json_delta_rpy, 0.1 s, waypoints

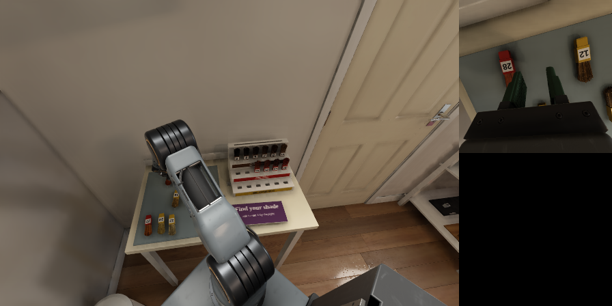R 587 -161 65, 27 -38 -88, -71 -70 8, 36. Base. Head -48 44. Camera -5 106 783, 48 -53 -70, -74 -67 0

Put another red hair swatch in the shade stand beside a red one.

{"arm": {"position": {"x": 35.4, "y": 21.0, "z": -12.0}, "rotation": {"roll": 3.1, "pitch": -1.9, "yaw": 0.9}}, "base": {"forward": 0.9, "left": 0.0, "turn_left": -0.1}, "head": {"pan": -0.4, "tilt": 0.2}}
